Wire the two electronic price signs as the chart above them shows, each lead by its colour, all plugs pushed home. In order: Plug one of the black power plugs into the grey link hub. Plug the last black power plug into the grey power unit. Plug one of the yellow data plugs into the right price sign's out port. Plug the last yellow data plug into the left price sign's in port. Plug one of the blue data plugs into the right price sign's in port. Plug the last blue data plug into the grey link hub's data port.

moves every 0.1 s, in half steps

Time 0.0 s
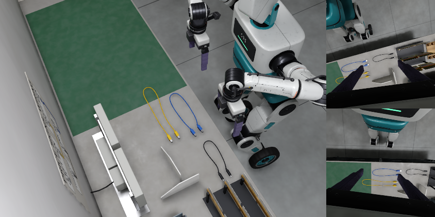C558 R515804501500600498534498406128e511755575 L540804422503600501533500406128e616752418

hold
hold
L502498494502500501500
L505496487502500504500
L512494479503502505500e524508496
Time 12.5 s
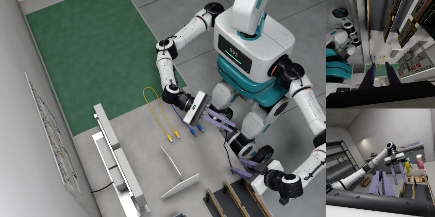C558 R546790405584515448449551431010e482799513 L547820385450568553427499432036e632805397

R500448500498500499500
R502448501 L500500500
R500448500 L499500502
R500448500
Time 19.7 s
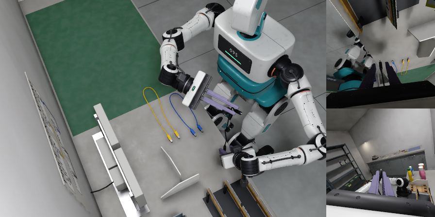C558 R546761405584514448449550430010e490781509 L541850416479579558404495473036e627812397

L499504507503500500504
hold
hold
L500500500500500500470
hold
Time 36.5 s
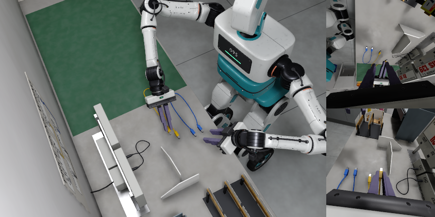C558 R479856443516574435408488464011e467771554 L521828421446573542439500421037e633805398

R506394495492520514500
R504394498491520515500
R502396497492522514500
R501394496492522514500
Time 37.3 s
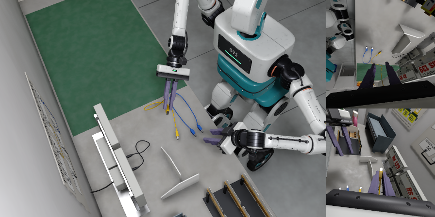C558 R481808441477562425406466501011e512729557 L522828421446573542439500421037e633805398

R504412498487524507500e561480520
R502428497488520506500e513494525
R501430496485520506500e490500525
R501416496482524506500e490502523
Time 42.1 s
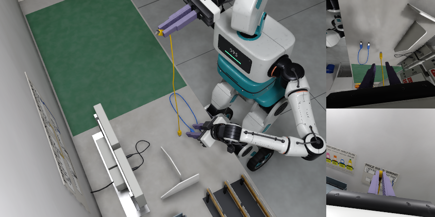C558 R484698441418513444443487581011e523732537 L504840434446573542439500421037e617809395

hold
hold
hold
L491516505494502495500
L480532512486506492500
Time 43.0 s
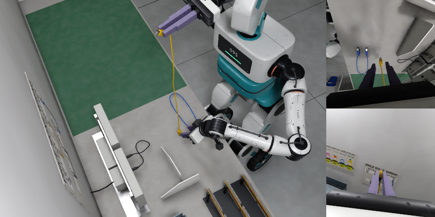C558 R484698441418513444443487581011e524732537 L497852439457584534432495427037e602809395

L480538512485508491500e451492507
L485528509489506494500
L492514504
L498504503498500499500
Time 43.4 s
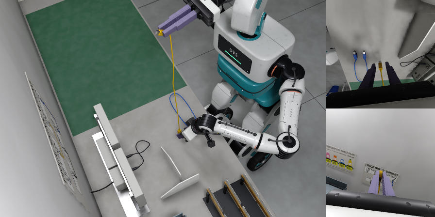C558 R483698441418513444443487581011e524732537 L494859441463588528429492430037e594809397

hold
hold
L494508511506500505500
L487516520510502510494
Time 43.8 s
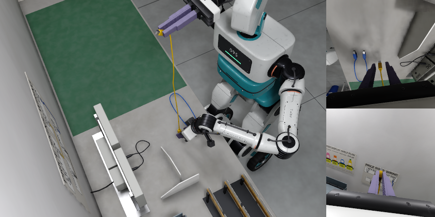C558 R484698441418513444443487581011e524732537 L493859442462588529429492430037e594810397

L485516519510502510500
L489512514507500508500
L494506508505500504504
L498502503502500501500
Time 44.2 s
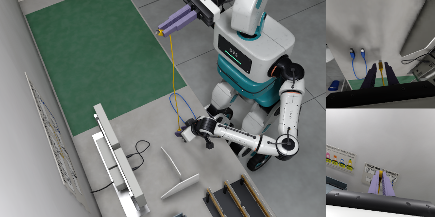C558 R484698441418513444443487581011e524732537 L491862445457584535429493430031e594813397

hold
L500500500500500500470
hold
hold
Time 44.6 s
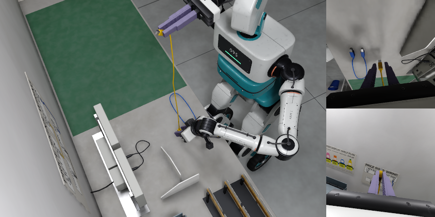C558 R484698441418513444443487581011e524732537 L491862446457583535429493430031e594813397

hold
hold
hold
hold
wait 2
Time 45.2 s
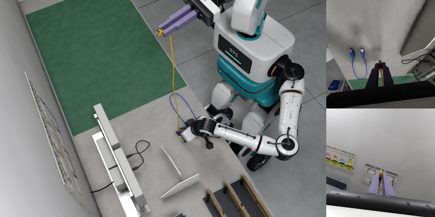C558 R484698441418513444443487581011e524732537 L491862446457583535429493430014e594813397

R478506516498498496500 L503488487494506501500
R455516536493498492500 L503476470489512501500
R435524551491496488500 L502468461483514502500
R426528556491496485500 L503464457482516501500
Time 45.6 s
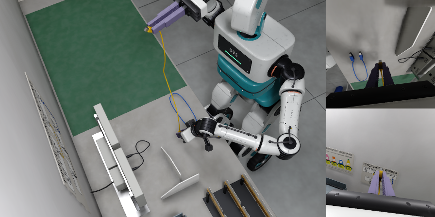C558 R473702449420515442441495580011e513731547 L492857439459586530423485438014e595811397

R423528559491496485500 L503458451480518502500
R422530558488496486500 L503458451480520502500
R420534557490496484500 L500462452480520502500
R418538553490496484500 L493464454479518501500
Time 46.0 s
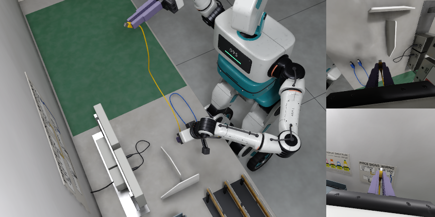C558 R455709462424519438438508578011e497736563 L492848429461589523415475453014e594805397

R419546546488496483500e444538563 L483468456478518503500
R421550540488496483500 L477474462478520503500
R421558533488494483500 L469480465479520504500
R422566525488494483500 L462486468479520504500
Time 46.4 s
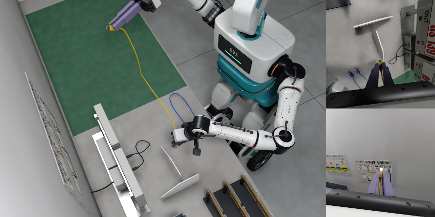C558 R438722470429522433437524574011e484746576 L487843420462592514410467472014e587801398

R424570517486494482500 L454490474478518503500e459478516
R429572510486494482500 L449494481478518503500
R429574510488496483500 L448494482479518504500
R430576509488496483500 L446496481479518504500
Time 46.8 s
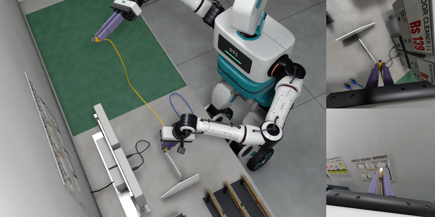C558 R421738472435524428439540568011e475759584 L476842416462592505408463491014e577797403

R431576507485494483500e477552530 L448496479479518504500
R430574509485494483500 L448496482478518503500
R430572509486494482500 L448494482478520503500
R431572510486494482500 L446494481479520504500
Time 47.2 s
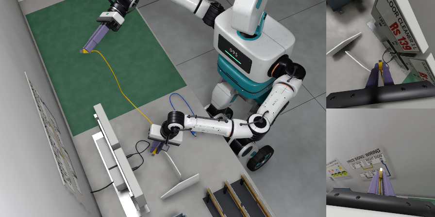C558 R406755473442525422442555560011e470770589 L465841412461592496408462512014e566794409

R435568508487494485500 L448496482481516505500
R441560507488496486500 L453496486482514504500
R452550506491496488500 L461496488485512503500
R465538506493498492500 L470498489490510503500
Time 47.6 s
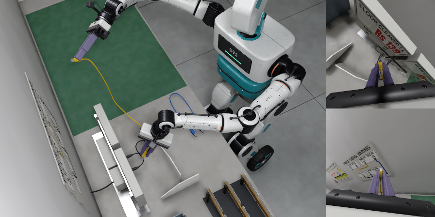C558 R394768474448524418447566553011e466779589 L455841409458590489411462526014e557793417

R483518502 L485498493
R496504499
R501498498500500500500 L501498498499500502500
hold
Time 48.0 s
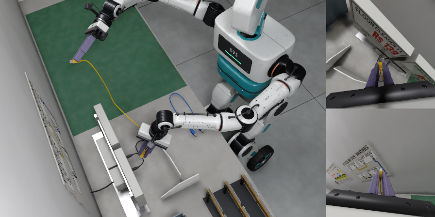C558 R393769474448523418447567553011e466781589 L454840408457590489412462528014e556793418

hold
hold
hold
hold
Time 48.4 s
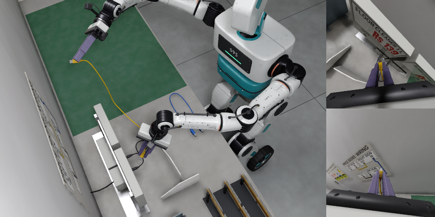C558 R393769474448523418447567553011e466781589 L454840408457590489412462528014e556793418

hold
hold
R503504500498500499500 L499500502498500499500
R515522491495498494500 L498500503494506501500
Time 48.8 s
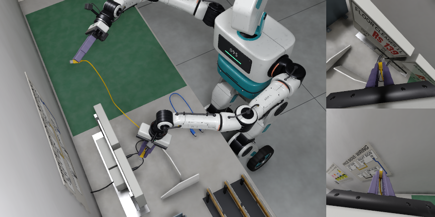C558 R394770474448523418448568552011e466781590 L454841408458590488412462529014e556793419

R529544482490496487500 L495500503489512501500
R542562475486494482500 L492502504483516502500
R549572473483494479500e503522522 L489502507479520504500e505494494
R552576472482494478500e502522520 L494502505478520503500
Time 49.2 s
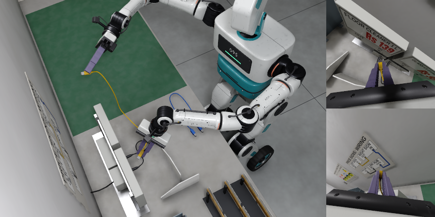C558 R402782469453521414455578543011e466786593 L453841409455587482417465543014e557793418

R555576469482492478500e499528512 L495500503478522503500
R551580467483492476500e495536503 L493500502478522503500
R551582464483492476500e493546499 L494502501478522503500
R551582464483494476500e491562493 L494502501478524503500
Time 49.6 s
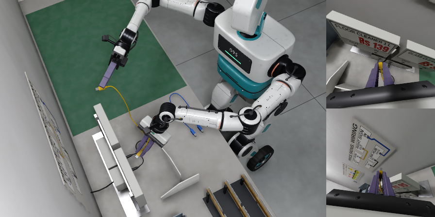C558 R416802460463516409470591528011e465794595 L452842410448582475428474564014e559792416

R551580464480494477500 L496502499475524503500
R547578466480492477500 L497502498475524503500
R543576468482492478500 L497504498476524504500
R539574467483494479500 L498506496478522503500
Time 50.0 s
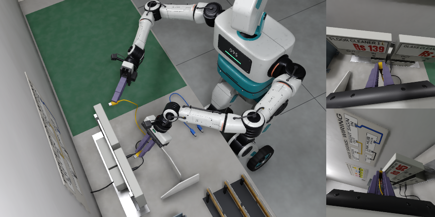C558 R427818453470508405485598513011e464814592 L451843409441575470442487580014e562793413

R533570465485496481500e518606471 L498508493479520501500
R524564466488496486500e523598467 L498508493483516502500
R519558469493498489500e524582466 L499508492489512501500
R516554467493498492500e523566464 L499510492492508501500
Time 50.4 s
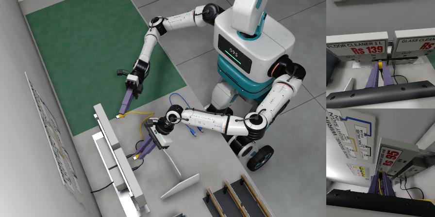C558 R432832445473504404496600505011e469835585 L451845407437571468451496587014e565794411

R511550466495498494500e521556463 L499510492494506501500
R510550465497500495500e520548462 L497510490494504501500
R508548463e520540462 L499510489496504502500
R508546463497500498500e517532462 L499512489496504502500
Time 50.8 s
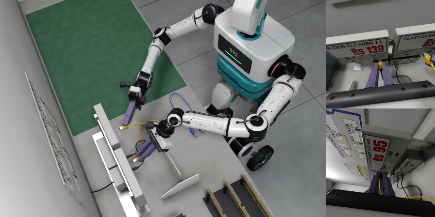C558 R434842437474502404499600502011e473845576 L451848404435569468455499589014e565795410

R504544465e511522463 L500512487
R500536467500500497500e506514467 L499514484498502499500
R498526470e502504468 L501514483
R495522474e499500472 L502514481
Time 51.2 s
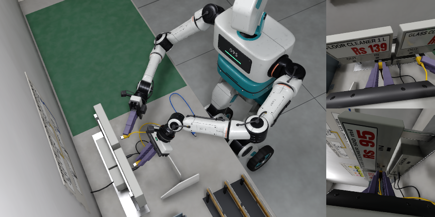C558 R435849431474501403500600501011e475848569 L451850401435569468456500590014e566797409

R496518476 L501512483499500502500
R497510488 L500508490
hold
hold
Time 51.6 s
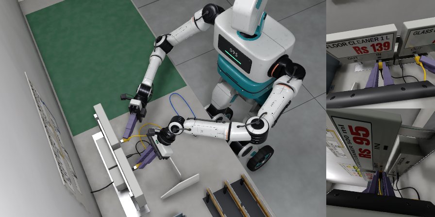C558 R434852427474502404500600502011e475848565 L451852399435568467456500590014e567798408

R500500500 L500500500
hold
L498500499501500498500
L497500498502498494500
R498500499 L494498495503498492500
